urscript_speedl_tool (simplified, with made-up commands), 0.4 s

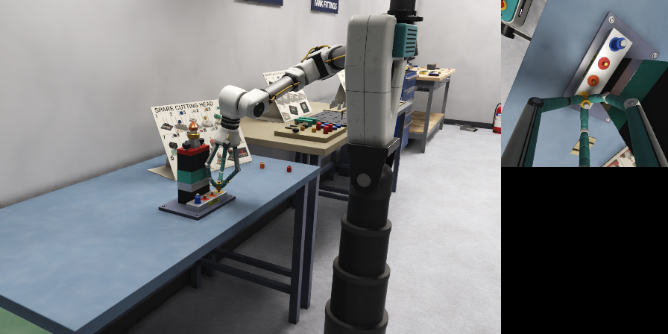R -91 484 1395, -16 98 9, -86 -18 48, 12, tips 0 -9 198, 10 8 199, -13 7 199. Base. Camera 548, 1 29 96, 100 -3 0

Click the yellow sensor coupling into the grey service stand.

speedl(in_tool([-0.001, -0.005, 0.023, 0.00, 0.00, 0.00]), a=5)
rq_move(226)
set_thumb([0.000, 0.015, -0.007])
set_index([-0.019, -0.010, -0.013])
set_middle([0.019, -0.011, -0.014])
set_base([0.000, 0.000, 0.000])
